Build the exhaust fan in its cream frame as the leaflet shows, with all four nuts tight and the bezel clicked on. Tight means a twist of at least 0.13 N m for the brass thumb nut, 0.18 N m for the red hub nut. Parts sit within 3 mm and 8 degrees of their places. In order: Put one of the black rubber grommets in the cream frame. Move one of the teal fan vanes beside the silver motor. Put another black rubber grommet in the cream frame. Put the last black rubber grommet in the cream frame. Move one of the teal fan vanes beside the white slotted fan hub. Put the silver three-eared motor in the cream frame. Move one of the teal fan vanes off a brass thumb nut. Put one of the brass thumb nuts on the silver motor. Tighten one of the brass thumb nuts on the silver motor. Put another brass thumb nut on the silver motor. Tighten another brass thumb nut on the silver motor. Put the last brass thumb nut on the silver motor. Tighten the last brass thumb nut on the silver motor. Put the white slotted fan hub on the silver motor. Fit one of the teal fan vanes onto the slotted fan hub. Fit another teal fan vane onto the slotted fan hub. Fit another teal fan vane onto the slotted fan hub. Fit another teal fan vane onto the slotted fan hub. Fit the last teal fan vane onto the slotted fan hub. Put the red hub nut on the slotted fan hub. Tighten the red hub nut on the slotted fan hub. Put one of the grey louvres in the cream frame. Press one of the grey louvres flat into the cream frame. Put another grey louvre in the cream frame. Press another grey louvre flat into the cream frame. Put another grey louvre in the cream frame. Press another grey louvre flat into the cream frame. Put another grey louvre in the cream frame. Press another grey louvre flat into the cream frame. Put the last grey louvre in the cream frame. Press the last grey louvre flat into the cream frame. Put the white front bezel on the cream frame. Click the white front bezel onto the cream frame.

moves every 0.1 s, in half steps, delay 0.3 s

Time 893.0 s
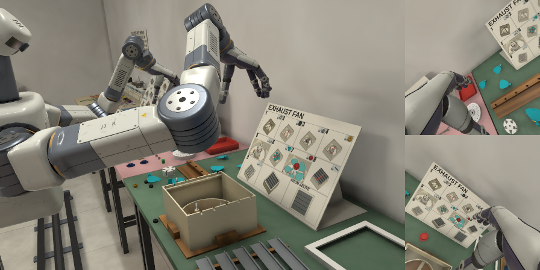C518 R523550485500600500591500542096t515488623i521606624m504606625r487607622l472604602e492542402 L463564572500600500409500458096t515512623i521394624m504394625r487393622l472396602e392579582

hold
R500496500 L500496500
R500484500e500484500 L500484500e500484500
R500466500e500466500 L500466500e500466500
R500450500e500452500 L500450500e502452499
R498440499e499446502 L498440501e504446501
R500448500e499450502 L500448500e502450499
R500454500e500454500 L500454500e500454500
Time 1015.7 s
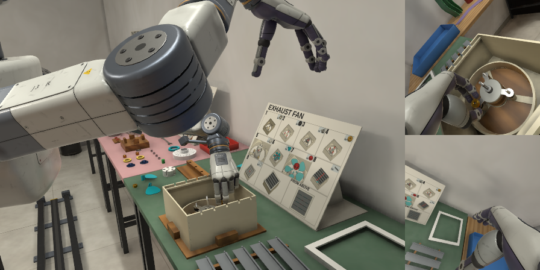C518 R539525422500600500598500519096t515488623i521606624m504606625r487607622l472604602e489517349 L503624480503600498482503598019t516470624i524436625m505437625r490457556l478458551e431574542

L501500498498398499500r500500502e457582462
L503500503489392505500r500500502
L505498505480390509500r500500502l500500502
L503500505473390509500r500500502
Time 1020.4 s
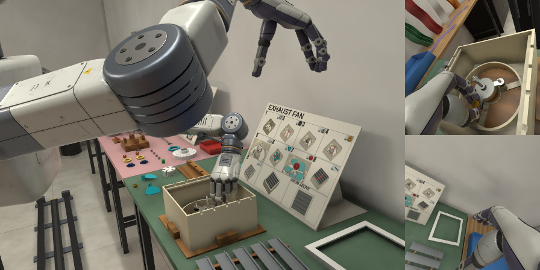C518 R539525421500600500598500519096t515488623i521606624m504606625r487607622l472604602e488517348 L503624480497600497529504596013t514468624i524441625m507441625r490458556l478458551e443572532

L495498497504406483500
L498498494503410487500e441528513
L500498492500402494500e448570476
L501498498494394502500i500499500m500498500r500500503l501502502e459584455
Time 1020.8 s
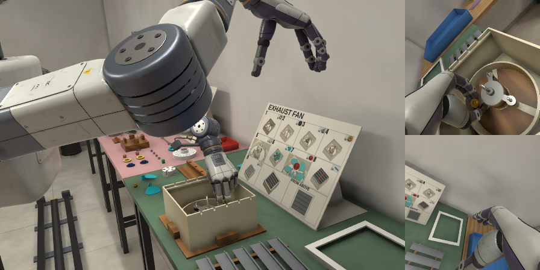C518 R539525422500600500598500519096t515488623i521606624m504606625r487607622l472604602e489517349 L503624480507600501461502592020t515471624i524437625m507437625r490458556l478458551e426574545

L502498501485390506500t500501500r500501504l501503503
L505498505477390508500r500500505l500502505
L503500505473392509500r500500504
L502500506477412508500r500500504l501500503
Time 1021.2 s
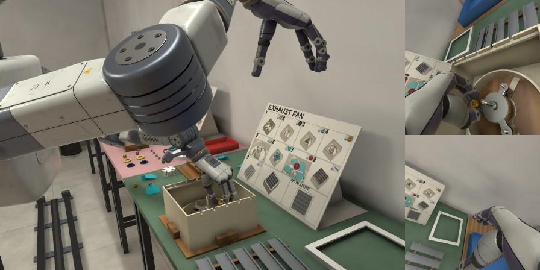C518 R539525422500600500598500519096t515488623i521606624m504606625r487607622l472604602e489517349 L503624479507600504413504549020t515471624i524436625m507436625r490458558l478460552e416584543

L501502504487450505500r500500502l501500502
Li500499500r500500502
L500500500l500500502
L500500500502500499500
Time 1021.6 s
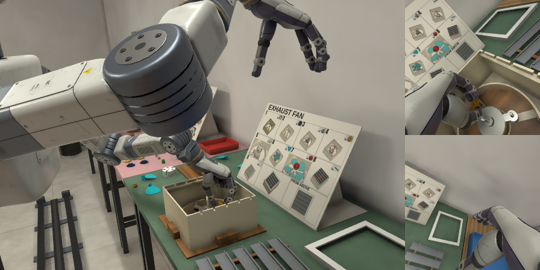C518 R539525421500600500598500519096t515488623i521606624m504606625r487607622l472604602e489517348 L503624480503599490401501487022t515472624i524436625m507435625r490458563l479461557e414595533

Lr500501501
hold
hold
Lr500501501
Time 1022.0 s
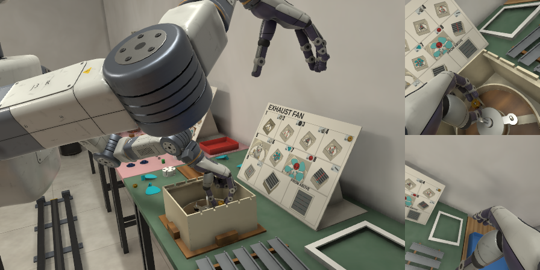C518 R539525422500600500598500519096t515488623i521606624m504606625r487607622l472604602e489517348 L503624480503599490401501484022t515472624i524435625m507435625r490458565l478461559e414597531

hold
hold
L502498499
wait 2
L501500502
Lt500495500i500504500m500504500
hold
Li500504500m500504500
Lt500501500i500504500m500505500
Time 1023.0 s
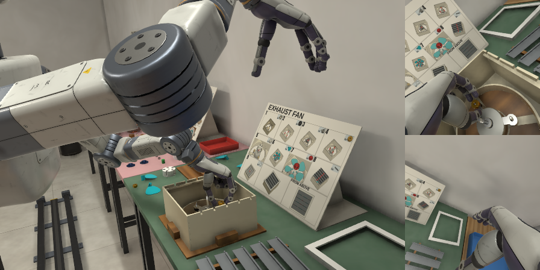C518 R539525421500600500598500519096t515488623i521606624m504606625r487607622l472604602e489517348 L503624480503599490401501484022t515472624i524435625m507436625r490460566l478461559e414597531

Li500504500
Li500504500m499500500
Li500505500m500499500
Lt501495499i499501499m500503499
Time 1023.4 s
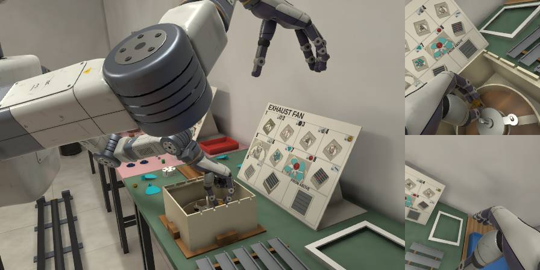C518 R539525422500600500598500519096t515488623i521606624m504606625r487607622l472604602e489517348 L503624480503599490401501484014t515468624i524439625m507440625r490460566l478461559e414597531

L499500498500504500500t501492498i499502498m500505498r500500497l501499498
L499500498506522498500
L499500498512548497500t500492498i499504499r500500497l501500497
L499500496523580494500t500491498i499505499m500505498r500500497l501500498
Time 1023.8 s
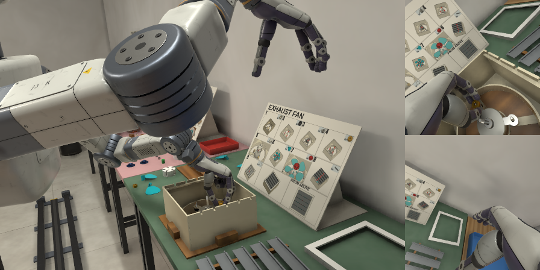C518 R539525421500600500598500519096t515488623i521606624m504606625r487607622l472604602e489517348 L503624480503599490401501484012t515469624i524442625m506441625r490460566l478461559e414597531

L498500494529604491500t500490497l500500498
L497500497524610488500t500490497i499506498m500506498r500500497l500500498
L498500499512606491500t500488496i499506498r500500497l500500498e518428553
L499502502503600497500t501487496i499507498m499508497l500499498
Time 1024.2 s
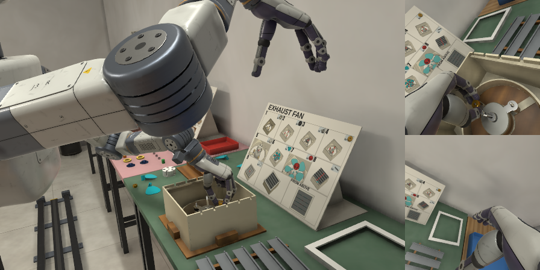C518 R539525422500600500598500519096t515488623i521606624m504606625r487607622l472604602e489517349 L503624480504600500403503523011t515467624i524441625m506442625r490460562l479460556e414592536

L501502504498596507500t501486496m499508496r500499497l500499498
L503502503493596512500l500499498
L503502503494606516500t501487496i498508497l500499498
L502500501494616516500
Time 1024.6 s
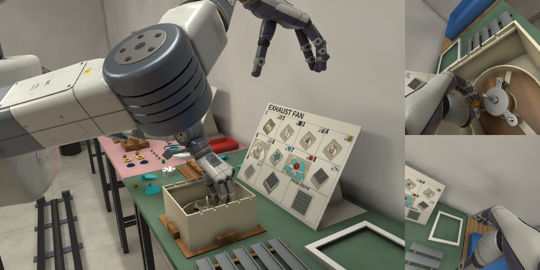C518 R539525422500600500598500519096t515488623i521606624m504606625r487607622l472604602e489517348 L503624480510599504441503581010t515467624i524442625m506442626r490460559l478460553e418579546

L504500499498622515500r500499499l500499499
L503500497502616514500e612470413
L501500498503578510500
L499498498502534506500r500498499
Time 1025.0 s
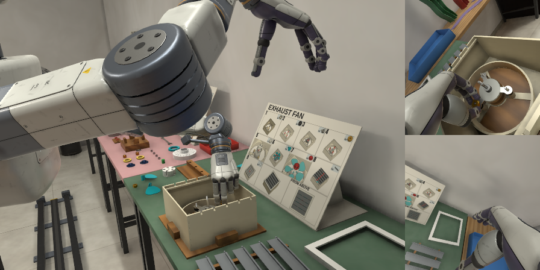C518 R539525421500600500598500519096t515488623i521606624m504606625r487607622l472604602e489517348 L503624480501600496509504600009t515466624i524442625m506443625r490459557l478459551e433575540

L498500501501508502500
Lt499492497i499506498m500503499
L498500501
L498500501502496499500t500496499i499503499m500502499
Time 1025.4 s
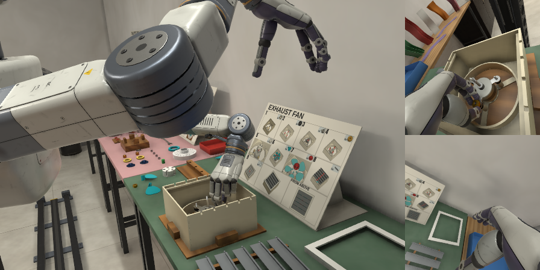C518 R539525421500600500598500519096t515488623i521606624m504606625r487607622l472604602e489517349 L504624480494600498551505586009t515466624i524441625m506444624r490457556l478458551e447571528

L498500501499488498500t501500500i499500500m500501499
L498500501499462496500t501502500i500497500m500498499
L499500502498428494500t501503500i500495500m500496500
L497500503498402492500t501503500m500496500e412516574
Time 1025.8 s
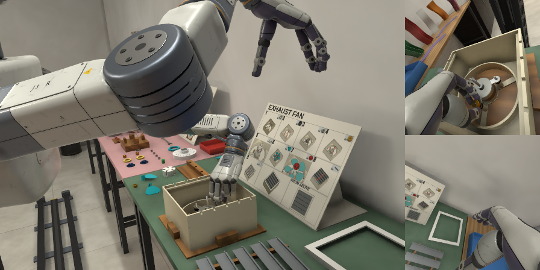C518 R539525421500600500598500519096t515488623i521606624m504606625r487607622l472604602e488517349 L504624480495600498550504587011t514467624i524442625m506443625r490457556l478458551e447571528

L496500501499392488500t500502500i500496500m500495500r500501501l500501501
L496500499500396485500m500496500r500501502
L495500497504404484500r500502506l501502505
L497498495504410484500r500501504l501501503
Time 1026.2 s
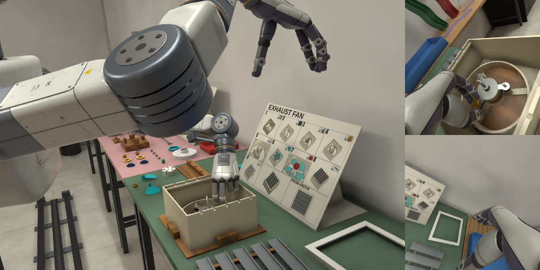C518 R539525422500600500598500519096t515488623i521606624m504606625r487607622l472604602e489517349 L503624480500600497503503600018t515471624i524437625m506439625r490457556l478458551e437574537

L498498492501406489500r500503504l501501506e445550494
L501498496497398497500r500501505e453582463
L502500499489392505500l500501504
L505498503482390509500
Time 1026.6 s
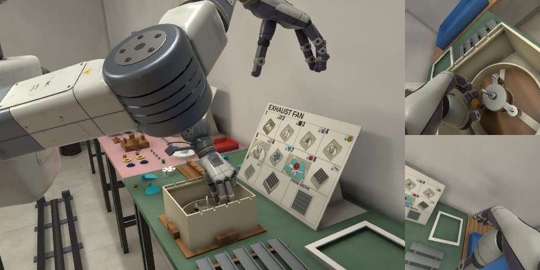C518 R539525421500600500598500519096t515488623i521606624m504606625r487607622l472604602e489517349 L503624480510599504442503582021t515471624i524435625m506435625r490459561l478460555e422574547

L503500505476392510500
L502500506473396509500r500500501
L501502504481430505500
hold
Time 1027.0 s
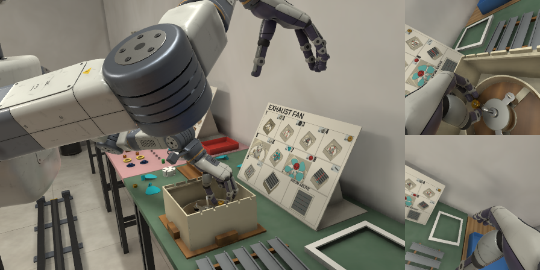C518 R539525422500600500598500519096t515488623i521606624m504606625r487607622l472604602e489517349 L503624479504600500403504524021t515471624i524435625m506435625r490460565l478461559e415589540

Lm501499501
hold
L501500502501500502500m501498501
L500500500
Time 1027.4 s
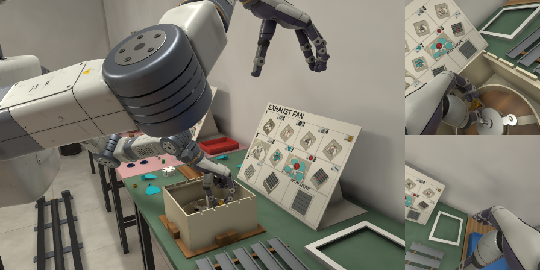C518 R539525421500600500598500519096t515488623i521606624m504606625r487607622l472604602e489517349 L503624480504599490401502484021t515471624i524435625m506436624r490460566l478461559e414597531

hold
Lt500496500i500504500m499505500
hold
Li500504500m500506499
Lt500499500i500505500m500506499
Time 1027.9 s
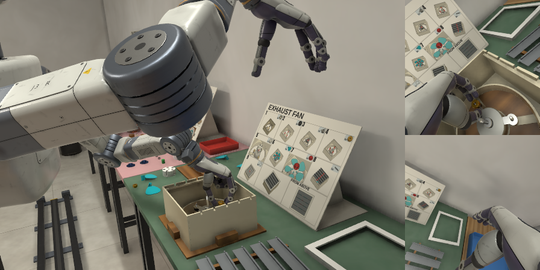C518 R539525421500600500598500519096t515488623i521606624m504606625r487607622l472604602e489517349 L503624480503599490401501484022t515471624i524435625m507435625r490460566l478461559e414597531

Lt500502500m500505500
Li500505500m499500500
Lt500496499i499501499m500501499
Lt501490497i499503498m500504497r500499498l501499498
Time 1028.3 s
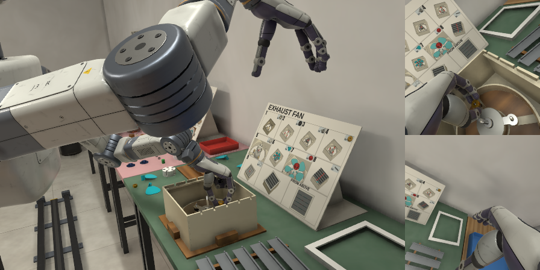C518 R539525422500600500598500519096t515488623i521606624m504606625r487607622l472604602e489517349 L503624480503599490401501484014t515469624i524440625m507440625r490460566l478461559e414597531

L498500499504512499500t501488497i499504498m500506497r500500497
L499500498508532498500t501492498m500505498l501499497
L499500498517564495500t501492498i499505498r500500497
L499500496527594491500t500492498i499506498r500500497l500500498
L499500496528608489500l500500498
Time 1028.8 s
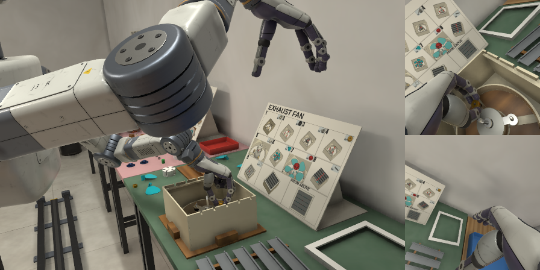C518 R539525422500600500598500519096t515488623i521606624m504606625r487607622l472604602e489517349 L503624480503600491401501486011t515467623i524441625m506441625r490459564l479460558e414596532

L497500497518608489500t499490497m500505498r500500497l500500498e516430556
L498500501509604494500t499489497i498506498l500499498
L499500504501600502500t500487496i498506498m499506497r499500497l500499498
L503500503494596510500m499507497r499499498l500499498
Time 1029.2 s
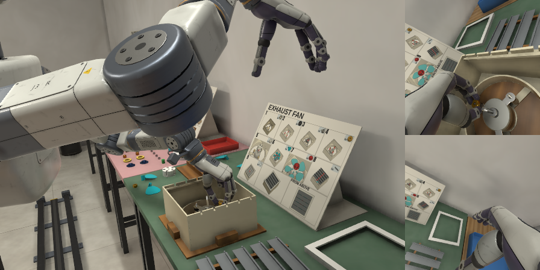C518 R539525422500600500598500519096t515488623i521606624m504606625r487607622l472604602e489517349 L503624480506600504409504540010t516467624i524442625m506442625r491460561l479460555e415588540

L505500503493600514500i499507498r500499498l500499498
L504500501493610514500t499489497
L504500499496620516500
L503500497500624515500t498489496i498508497r499499499l500500499
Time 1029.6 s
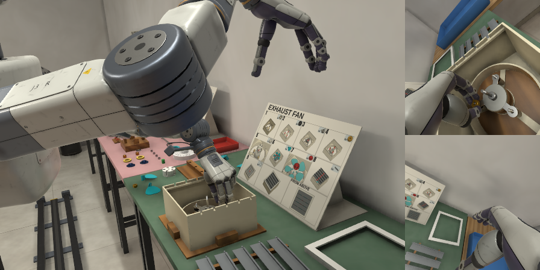C518 R539525421500600500598500519096t515488623i521606624m504606625r487607622l472604602e488517349 L503624480508600502454502589009t516465623i523441625m506443625r490460558l478459553e422577546

L503500497501600512500e596466424
L501498498502554508500
L500498500503518503500t497488496m500504498r500498499
hold
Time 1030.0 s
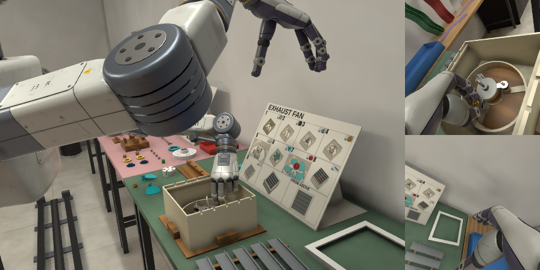C518 R539525422500600500598500519096t515488623i521606624m504606625r487607622l472604602e488517349 L504624480498600497529504596009t517466624i524442625m506443625r490459557l478458551e441574534

Lt496493498i500505498m501502499
L500500500500498500500t498495499i500504499
L500500500500492500500t500498500i500501500m500501500r500501500
L500500500499478498500t501501500i499499500m499500500
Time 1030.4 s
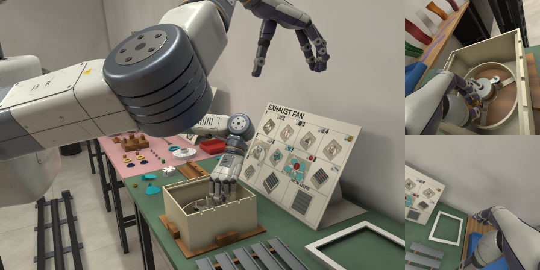C518 R539525422500600500598500519096t515488623i521606624m504606625r487607622l472604602e489517349 L504624480495600498551504586009t516466623i523442625m505443625r490457556l478458551e448570528

L498500501499446496500t501503500i499497500m499498500
L499502502498414492500i499496500m500497500
L497502503499396490500t501502500
L494500502498392486500t500501500i500497500m500495500r500500502l500501501
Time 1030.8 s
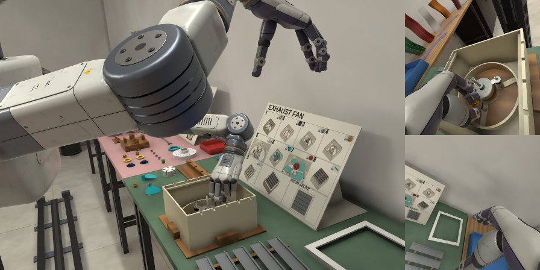C518 R539525421500600500598500519096t515488623i521606624m504606625r487607622l472604602e488517349 L504624480495600498546504589011t515467624i524441625m506442625r490457556l478458551e446571529

L494498500502400485500m500496500r500501504l500501503e414500559
L495500497504408484500t499501500l501503504
L498498492505408486500m501498500r500501506l501501505e443526513
L498500492500404494500e448570476
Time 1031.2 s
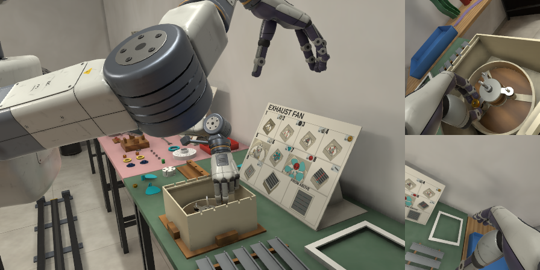C518 R539525422500600500598500519096t515488623i521606624m504606625r487607622l472604602e489517349 L504624480503600498485503599018t516470624i523437625m506439625r490458556l478459551e430575542

L501498498494396502500l500500502e459584455
L503500503486390508500r500500502l500500502
L503500505478390510500r500500502
L502502506473392509500
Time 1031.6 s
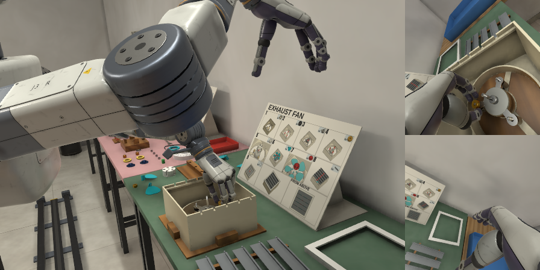C518 R539525421500600500598500519096t515488623i521606624m504606625r487607622l472604602e489517348 L503624479510599505430503571021t515471624i523436625m506435625r490459562l478460556e418580545

L501502504477414506500r500500502l501500502
L501502502488452503500r500501501
L501502502497482503500
hold
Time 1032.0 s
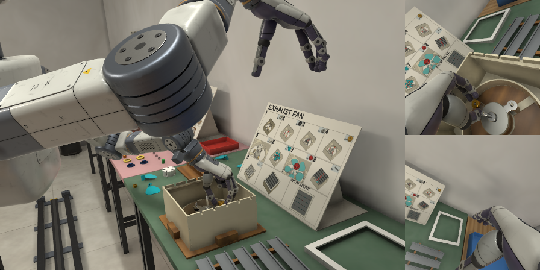C518 R539525422500600500598500519096t515488623i521606624m504606625r487607622l472604602e489517349 L503624480503600495400503505021t515471624i523436625m507435625r490459565l478461558e414593535

hold
Lt500496500i501505500m500504500
hold
Li500505500m500505500
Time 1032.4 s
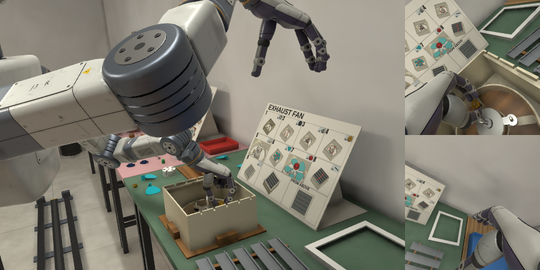C518 R539525421500600500598500519096t515488623i521606624m504606625r487607622l472604602e489517348 L503624480503599490401501484021t515471624i523436625m507436625r490460566l479461560e414597531

Lt500501500i500505500m500505500
Li500505500m500505500
Li500501500m499500500
Lt500494499i499503499m499502499r500500499l500500499
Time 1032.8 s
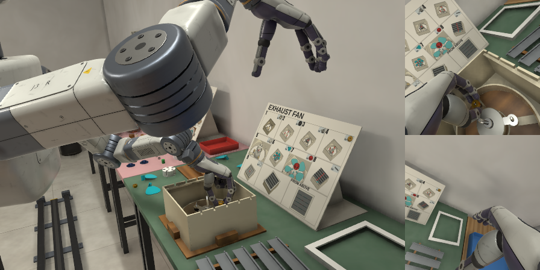C518 R539525422500600500598500519096t515488623i521606624m504606625r487607622l472604602e489517349 L503624480503599490401501484013t515468624i524440626m507440625r490460566l479461560e414597531

Lt501488497i498505497m499504497r500500497l500500497
Lt501486496i498506497m500506497
Lt501491497i499505498m500504498r500500497l501500497
L500500500502504499500i499506498r500500497l501499498
L500498500506522498500t501491497m500504498l501499498
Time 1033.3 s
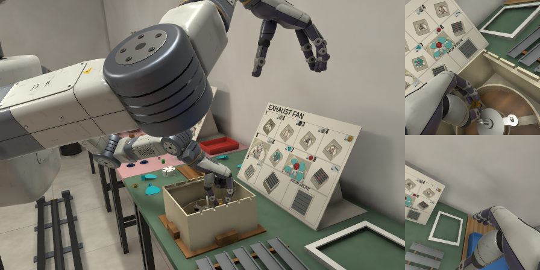C518 R539525421500600500598500519096t515488623i521606624m504606625r487607622l472604602e489517348 L503624480503599490401501484010t515467624i524442625m506442625r490460565l479461559e414597531

L499498498512548497500r500500497l500500498
L499498496523580492500
L498500494528604489500t500489497i499507498m500505498r500499497l500500498
L497500497524612488500t500488497i499508498m500506498l500499498
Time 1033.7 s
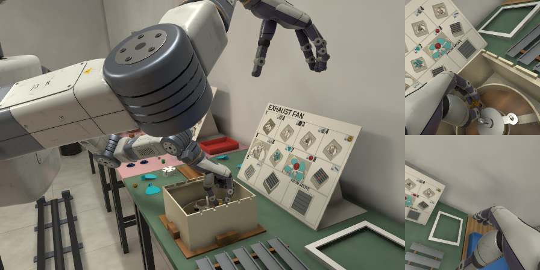C518 R539525422500600500598500519096t515488623i521606624m504606625r487607622l472604602e489517349 L503624480502600492401502489009t515467623i524442625m506443624r490460561l479460555e414596531

L498500499514608490500t500486496l500499498e522426554
L499500502504602499500t501486496m500507497r499499498
L501500504496598507500l500499499
L503500503493598512500
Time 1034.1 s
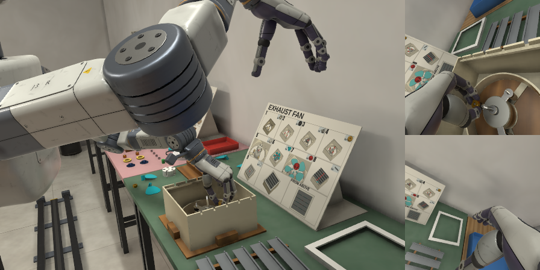C518 R539525422500600500598500519096t515488623i521606624m504606625r487607622l472604602e489517349 L503624479508600505413504550009t515466624i524443625m506442625r490459558l479460553e416586541

L505500503494606516500r500498499l500499499
L504500501496616516500
L504500499498624515500
L503500497501616512500e610468414
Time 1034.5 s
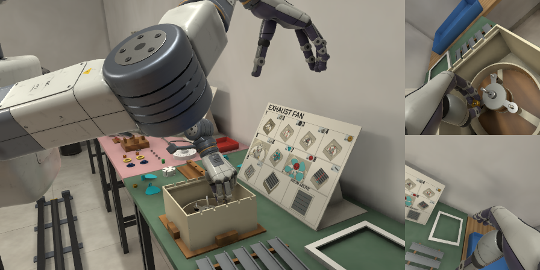C518 R539525421500600500598500519096t515488623i521606624m504606625r487607622l472604602e489517349 L503624480507600500463503593008t515466624i525443626m507442625r490459556l478458551e424576545

L501500498503574510500
hold
Lt500487496i497509497
hold
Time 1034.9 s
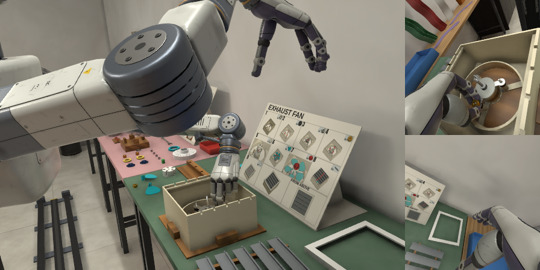C518 R539525422500600500598500519096t515488623i521606624m504606625r487607622l472604602e489517349 L504624480497600497539504592008t516466624i525443626m507443625r490457556l478458551e443573531

Lt500488496i498508497
L500500500500496500500t500494498i499504498m500503498
L500500500499486498500t501500500i501500500m500499500
L498500501499460496500t500502500i500497500m500497500
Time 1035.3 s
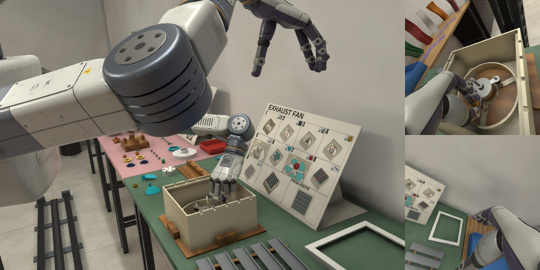C518 R539525422500600500598500519096t515488623i521606624m504606625r487607622l472604602e489517349 L504624480494600498551505586009t516466624i524443626m507443625r490457556l478458551e448571528

L499500502498426494500t500504500i500495500m500496500
L497500503497402490500t500505500i500492500m500493500r500502502l500501502
L496500501499392488500t500505500i499493499m500495500r500501504l500501503e400512576
L496500499502396485500t499501500i499497499r500503505l501502506
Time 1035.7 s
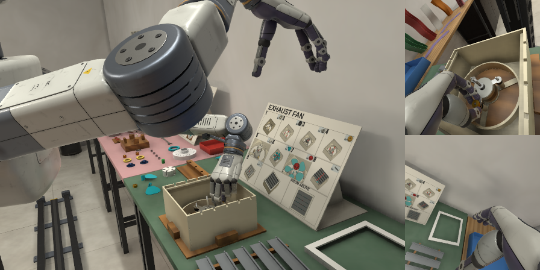C518 R539525421500600500598500519096t515488623i521606624m504606625r487607622l472604602e489517348 L504624479496600498541504591012t516468624i525441626m507441625r490457556l478458551e445572531

L495500497504404484500i499500500r500501506l501501503
L497498495504410484500r500500504e439514526
L498498492502406491500r500500504l500500502e446558489
L501498496498398499500r500500502e455582462
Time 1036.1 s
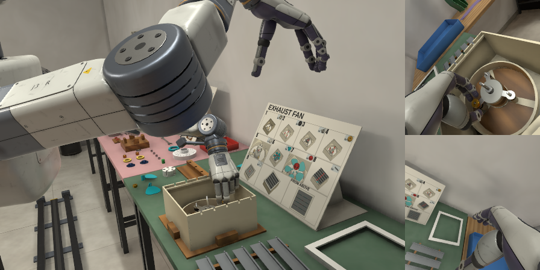C518 R539525422500600500598500519096t515488623i521606624m504606625r487607622l472604602e489517349 L503625480505600499475502597024t516473624i524434625m507435625r490459559l478459554e427574544

L502500501489392505500r500500502
L503500505480390509500l500500502
L503502505474390511500r500500501
L502502506473400509500
